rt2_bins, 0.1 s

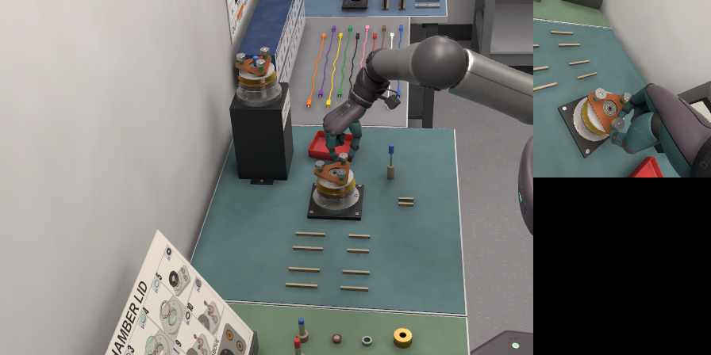R 557 -86 126, 0 0 -100, 83 56 0, 13, tips 17 26 124, 16 64 126, 7 45 69, -10 42 62, -21 41 55. Base. Camera 308 1378 1180, 23 -77 -60, -97 -23 -8

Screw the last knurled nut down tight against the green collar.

0 128 128 128 128 128 128 227 123 130 128 132 126 128 128 128 128 128 128 128 128 128 128 128 128 128
